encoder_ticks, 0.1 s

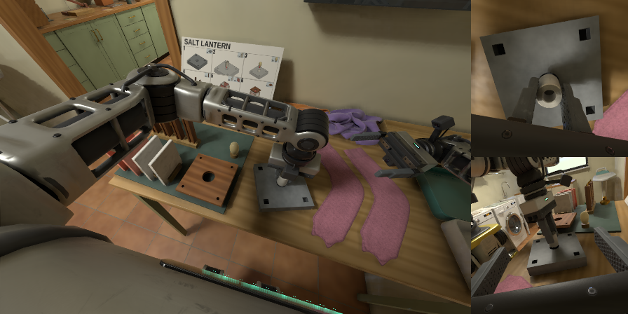R joints 60 47 -75 46 -16 107 -111, 450 -256 150, -28 96 -2, 96 29 0, 110. L joints 81 5 -96 96 72 -83 87, 382 -63 67, 14 -2 -99, -10 -99 0, 29. Torso joints 463. Base. Head 14 52. Camera 113 18 470, 60 15 -79, 24 -97 0
2731,2586,1189,2577,1861,3264,786,110,2969,2101,951,3137,2870,1100,3040,29,463,0,0,2048,2208,2639

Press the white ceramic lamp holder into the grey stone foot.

2731,2586,1189,2577,1861,3264,786,110,2965,2098,948,3134,2866,1102,3041,0,464,0,0,2048,2208,2639
